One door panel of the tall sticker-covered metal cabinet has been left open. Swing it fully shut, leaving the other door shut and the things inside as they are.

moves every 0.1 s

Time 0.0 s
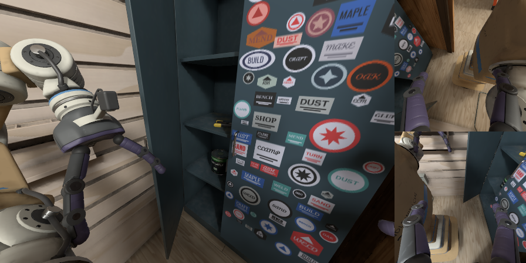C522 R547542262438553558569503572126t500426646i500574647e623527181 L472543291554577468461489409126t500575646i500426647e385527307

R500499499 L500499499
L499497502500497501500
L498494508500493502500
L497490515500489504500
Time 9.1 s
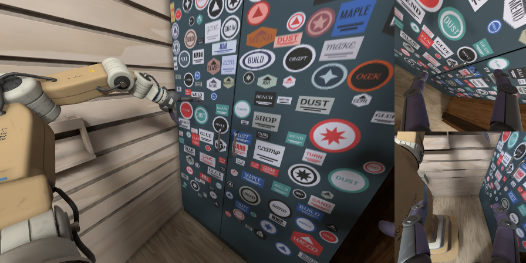C522 R547542262438553558569503572126t500426646i500574647e623527180 L489537397565554554569428489126t500575646i500426647e405511319

hold
hold
hold
hold
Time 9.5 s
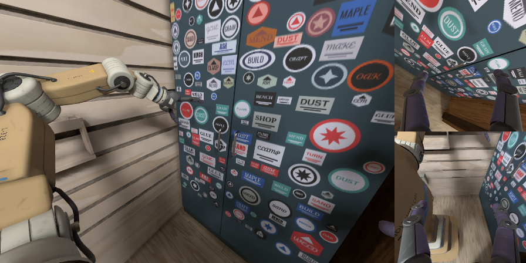C522 R547542262438553558569503572126t500426646i500574647e623527180 L489537397565554554569428489126t500575646i500426647e405511319

done
